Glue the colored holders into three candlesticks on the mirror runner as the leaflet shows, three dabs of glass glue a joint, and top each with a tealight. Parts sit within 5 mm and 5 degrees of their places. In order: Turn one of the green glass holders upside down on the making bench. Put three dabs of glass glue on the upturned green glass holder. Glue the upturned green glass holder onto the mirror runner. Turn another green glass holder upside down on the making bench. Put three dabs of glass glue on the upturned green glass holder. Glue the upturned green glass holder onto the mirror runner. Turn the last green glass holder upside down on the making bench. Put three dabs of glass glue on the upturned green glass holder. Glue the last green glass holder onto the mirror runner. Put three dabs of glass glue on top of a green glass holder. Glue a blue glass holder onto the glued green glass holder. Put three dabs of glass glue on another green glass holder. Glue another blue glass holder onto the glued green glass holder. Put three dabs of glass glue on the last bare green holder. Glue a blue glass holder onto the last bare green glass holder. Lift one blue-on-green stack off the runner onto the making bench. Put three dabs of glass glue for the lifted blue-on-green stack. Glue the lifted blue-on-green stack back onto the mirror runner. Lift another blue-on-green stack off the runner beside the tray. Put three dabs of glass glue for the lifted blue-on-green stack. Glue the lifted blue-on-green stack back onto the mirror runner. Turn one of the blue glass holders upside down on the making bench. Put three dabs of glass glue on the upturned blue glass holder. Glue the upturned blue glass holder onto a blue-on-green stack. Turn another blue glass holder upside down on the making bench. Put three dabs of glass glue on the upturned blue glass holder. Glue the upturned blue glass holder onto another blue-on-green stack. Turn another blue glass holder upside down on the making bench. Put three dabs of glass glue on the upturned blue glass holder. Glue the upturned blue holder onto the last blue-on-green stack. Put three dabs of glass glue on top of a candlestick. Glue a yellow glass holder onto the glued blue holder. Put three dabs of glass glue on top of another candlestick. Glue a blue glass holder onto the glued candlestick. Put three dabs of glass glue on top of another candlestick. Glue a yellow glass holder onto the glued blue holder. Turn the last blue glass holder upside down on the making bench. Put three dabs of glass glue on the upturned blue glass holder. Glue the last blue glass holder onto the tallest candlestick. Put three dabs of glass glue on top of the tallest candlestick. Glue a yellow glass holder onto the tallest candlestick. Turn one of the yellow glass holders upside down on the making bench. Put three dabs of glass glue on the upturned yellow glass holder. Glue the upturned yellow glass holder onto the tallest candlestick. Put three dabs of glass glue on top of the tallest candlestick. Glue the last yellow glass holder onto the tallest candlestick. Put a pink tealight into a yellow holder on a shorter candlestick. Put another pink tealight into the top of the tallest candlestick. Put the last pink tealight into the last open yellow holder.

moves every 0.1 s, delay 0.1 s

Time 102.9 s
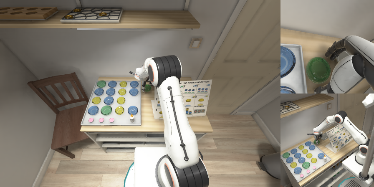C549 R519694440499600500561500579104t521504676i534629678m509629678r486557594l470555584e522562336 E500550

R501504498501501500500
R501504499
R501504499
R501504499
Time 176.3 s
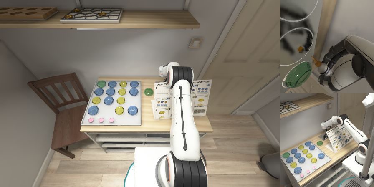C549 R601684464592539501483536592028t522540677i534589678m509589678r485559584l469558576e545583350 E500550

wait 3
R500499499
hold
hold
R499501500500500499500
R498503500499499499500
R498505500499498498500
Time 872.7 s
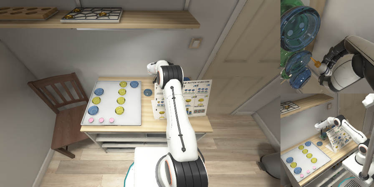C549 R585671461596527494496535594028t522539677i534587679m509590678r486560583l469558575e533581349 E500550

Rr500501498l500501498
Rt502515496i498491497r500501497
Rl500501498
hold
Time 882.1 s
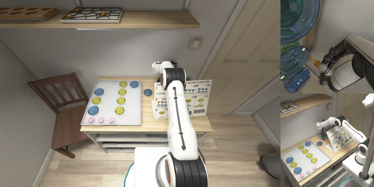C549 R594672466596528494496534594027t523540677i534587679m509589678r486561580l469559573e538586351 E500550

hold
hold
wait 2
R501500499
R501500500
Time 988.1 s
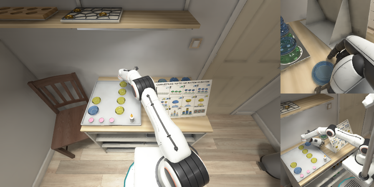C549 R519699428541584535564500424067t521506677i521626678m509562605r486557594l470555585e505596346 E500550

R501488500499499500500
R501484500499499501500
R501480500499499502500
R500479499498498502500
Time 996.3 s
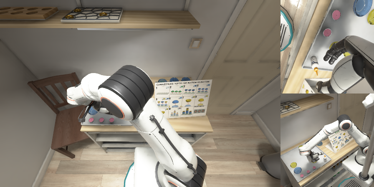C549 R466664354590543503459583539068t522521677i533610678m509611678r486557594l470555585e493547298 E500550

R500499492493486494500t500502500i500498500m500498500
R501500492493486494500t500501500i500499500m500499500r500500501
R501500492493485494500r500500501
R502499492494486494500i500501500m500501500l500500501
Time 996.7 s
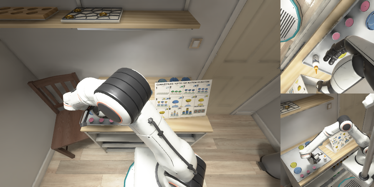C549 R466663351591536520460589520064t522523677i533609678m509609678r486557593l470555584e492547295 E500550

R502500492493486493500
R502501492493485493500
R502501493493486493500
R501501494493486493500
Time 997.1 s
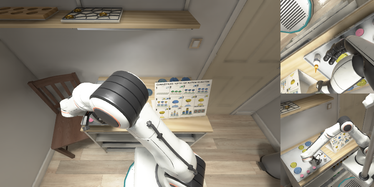C549 R466663349588530537467594502065t522523677i533610678m509610678r486557594l470555585e491547293 E500550

R502502494493486492500
R502502494493486492500
R502502495493487492500
R503502495493487492500
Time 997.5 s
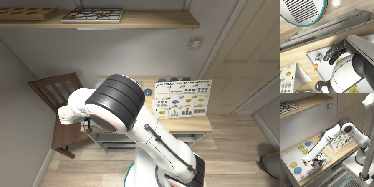C549 R466664347581525552479597486065t522523677i533610678m509610678r486557594l470555585e489547291 E500550

R503502495493487492500
R503502495493487491500
R504503495493487490500
R504504495493487490500
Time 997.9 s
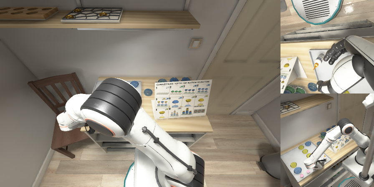C549 R466665346572522566496596473065t522523677i533610678m509610678r486557594l470555585e487548289 E500550

R504503496494488491500
R504504496493488490500
R504504496493488490500
R505504496493488490500
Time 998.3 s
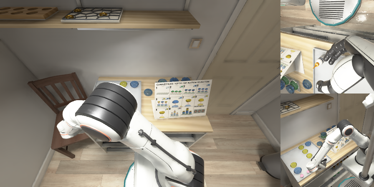C549 R466667345561519577517592464065t522523677i533610678m509610678r486557594l470555585e484550287 E500550

R506504497493488489500
R506505497493488489500
R506505497493489489500
R507506496493489488500
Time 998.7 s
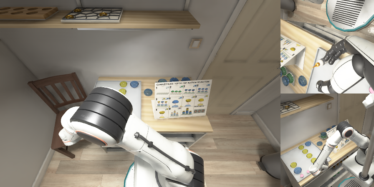C549 R468669344549519585538583460065t522523677i533610678m509610678r486557594l470555585e482551286 E500550

R507506497494490488500
R507506497494490488500
R508506497493490488500
R509506498493490488500
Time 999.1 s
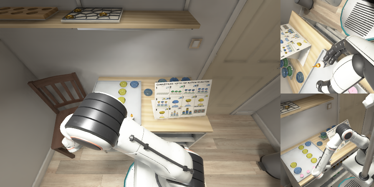C549 R470672343538520590559570460065t522523677i533610678m509610678r486557594l470555585e479554284 E500550

R509506499493490487500
R510507498493491487500
R511507498494491487500
R510506499494492487500
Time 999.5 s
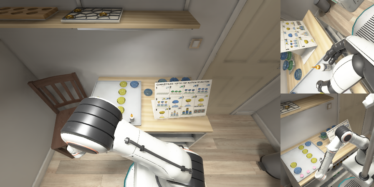C549 R473675342528524593577552463065t522523677i533610678m509610678r486557594l470555585e476556283 E500550

R510507499493492486500
R511506499493492486500
R511506499494492486500
R512506499494492486500
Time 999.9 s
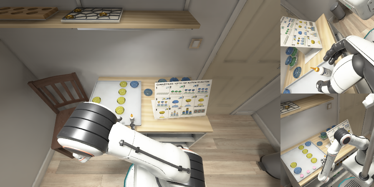C549 R477679342521529593590531470065t522523677i533610678m509610678r486557594l470555585e473560282 E500550

R512506499494493486500
R511505499494494488500
R509504499495494490500
R507503499497496492500
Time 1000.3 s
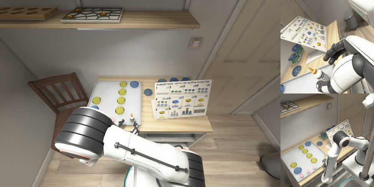C549 R481682341517534592597509479065t522523677i533610678m509610678r486557594l470555585e470563282 E500550

R505502499498498495500
hold
hold
hold
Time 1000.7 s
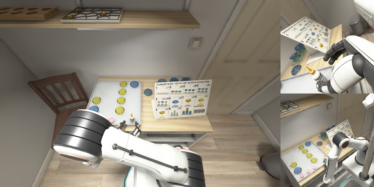C549 R483683341516536592599500483065t522523677i533610678m509610678r486557594l470555585e469565281 E500550

hold
hold
R501500501
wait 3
R501501502
R501503505
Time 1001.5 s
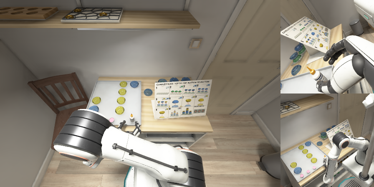C549 R483683341516536592599500483065t522523677i533610678m509610678r486557594l470555585e468565281 E500550

R502505508
R502507511
R503509513
R503509514
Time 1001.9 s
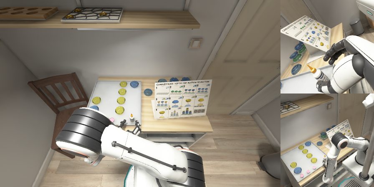C549 R483685345516536592598500483065t522523677i533610678m509610678r486557594l470555585e468567284 E500550

R503509513500500499500
R503508511
R503506510
R504505509
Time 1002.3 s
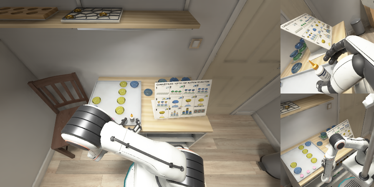C549 R484689350517536592598499482065t522523677i533610678m509610678r486557594l470555585e466571289 E500550

R503504509
R501503507
R501502505
R501501503
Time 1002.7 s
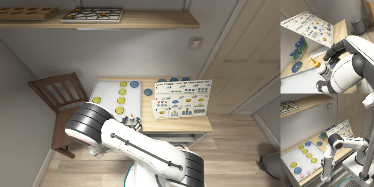C549 R485691354517536592598499483065t522523677i533610678m509610678r486557594l470555585e466573292 E500550

hold
hold
hold
R502499500t500505500i500495500m500495500
hold
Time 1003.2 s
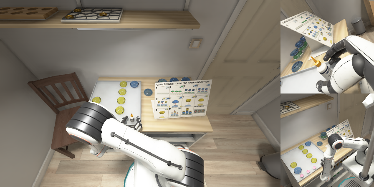C549 R485692355517536592598499483065t522523677i533609678m509610678r486557594l470555585e466574292 E500550

Rt500505500i500495500m500495500
R501500500t500505500i500495500m500495500
Ri500495500m500495500
Rt500505500i500495500m500495500
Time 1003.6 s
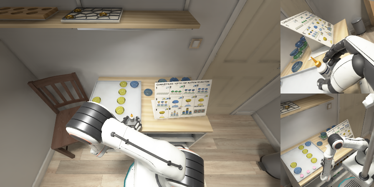C549 R485692355517536592598499483051t522530677i533602678m509602678r486557594l470555585e466573293 E500550

R501499500t499505500i500495500m500495500
Rt499505500i500495500m500495500
Rt500505500i500495500m500495500
Rt500505500i500495500m500495500
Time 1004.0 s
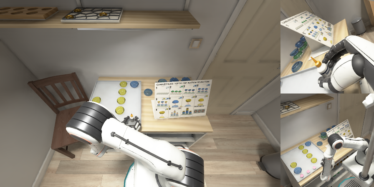C549 R486692355517536592598499483039t521536677i533596678m509596678r486557594l470555585e466573293 E500550

Rt500505500i500495500m500495500
Rt500506500i500495500m500495500
Rt500502500i500495500m500495500
Ri500499500m500499500
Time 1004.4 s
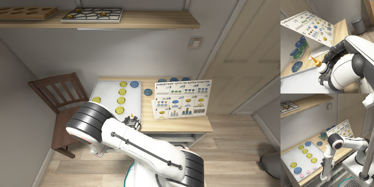C549 R486692355517536592598499483029t521540677i533590678m509591678r486557594l470555585e466573293 E500550

Rt500506498i500498499m500498499r500500498l501500498
Rt500509498r500500496l501500496
Ri500497499m500496498r500500496
Rr500500496l501501496
Rr500500496l500501496
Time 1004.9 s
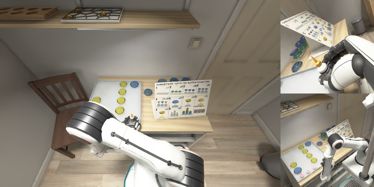C549 R486692355517536592598499483028t521541677i534590678m509591678r486557590l470555582e466573293 E500550

hold
Rm500496499r500501497l500501497
hold
hold
R501496500t501507498r499502498
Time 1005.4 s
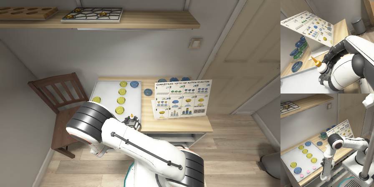C549 R486692355517536592598499483028t521541677i534590678m509590678r486558585l470557577e466573293 E500550

R501491499
R501484499
R501479499501500501500
R502476500
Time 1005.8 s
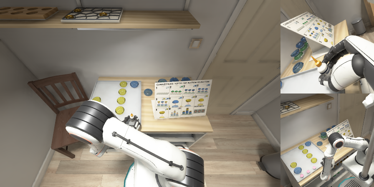C549 R486688355516536592598499483028t521541677i534590678m509590678r486559584l470557576e468570292 E500550

R501474502502500503500
R502478508504501506500
R504484513507503509500
R506490518508503512500
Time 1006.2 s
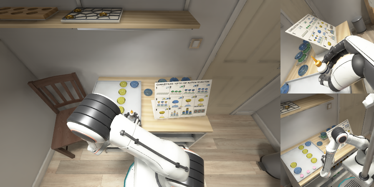C549 R486678357515534593598505483028t522541677i534590678m509590678r485559584l470557576e474561291 E500550

R506493521509503514500
R507495522510504514500
R507496523510504514500
R507496522509504514500
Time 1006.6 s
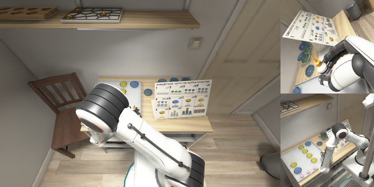C549 R488674366514524596594527480028t522541677i534590678m509590678r485559584l470557576e479557295 E500550

R507496522508505514500
R508496521509506514500
R508496521509506514500
R507496521509506513500
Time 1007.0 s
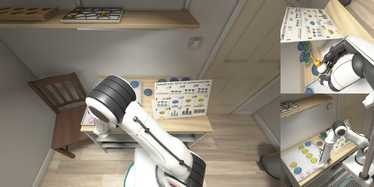C549 R491672376518513598584549478028t522541677i534590678m509590678r485559584l470557576e484556301 E500550

R507496522509507513500
R507496522509507513500
R508496522509508512500
R508496521509508512500
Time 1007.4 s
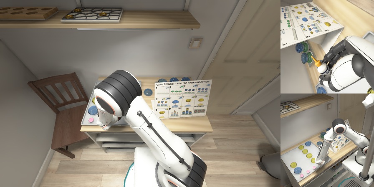C549 R494670386526504596570568478028t522541677i534590678m509590678r485559584l470557576e487555306 E500550

R508496521509509512500
R508496521509509511500
R508496522510509511500
R508496522510509511500
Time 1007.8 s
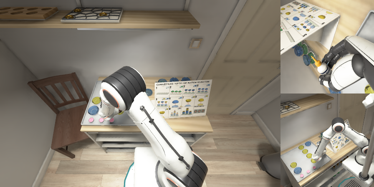C549 R498668396540496592554582480028t522541677i534590678m509590678r485559584l470557576e490557311 E500550

R508496522510509510500
R509496521510510510500
R511496521510510510500
R512497521510510509500
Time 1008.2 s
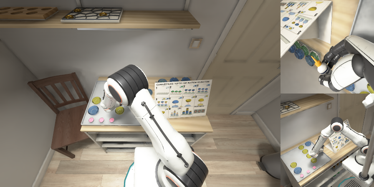C549 R502666405555489583538592487028t522541677i534590678m509590678r485559584l470557576e492559317 E500550

R512497521510510509500
R512497520510510509500
R513497520510510509500
R514497520511510509500
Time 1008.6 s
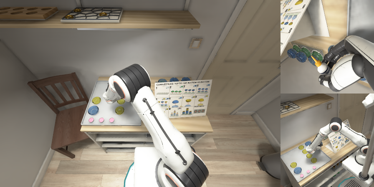C549 R508665414569486571523597497028t522541677i534590678m509590678r485559584l470557576e495563323 E500550

R515498519511509509500
R516498518511509509500
R517498518511510509500
R518498517511509509500
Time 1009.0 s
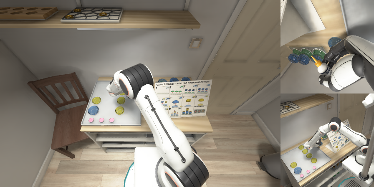C549 R515664422582485556510599511028t522541677i534590678m509590678r485559584l470557576e498566328 E500550

R519498517511509508500
R521497516512509508500
R521497516512508508500
R523496516512508508500
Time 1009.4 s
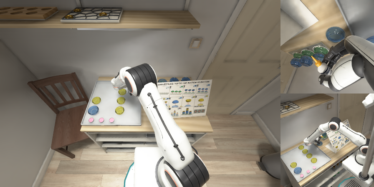C549 R524664429591488540501596528028t522541677i534590678m509590678r485559584l470557576e502569333 E500550

R525496516513508509500
R525495516513508509500
R525494516513508508500
R526494515513507508500t501506499i499496499m500495498
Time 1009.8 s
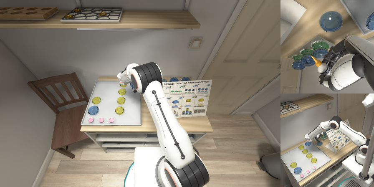C549 R534663436597494525494589546028t522541677i534590678m509590678r485559584l470557576e508570336 E500550

R528494514514507508500
R530493513514507508500
R531493514514506508500
R530493512514506508500
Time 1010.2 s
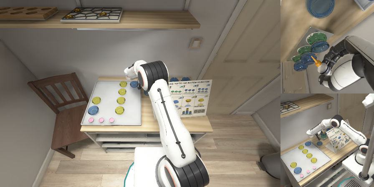C549 R547661442599502512491576564028t522540677i534589678m509590678r485559584l470557576e514570339 E500550

R530493511514506508500
R531493511514506508500
R532494511514506508500
R529496508513505507500
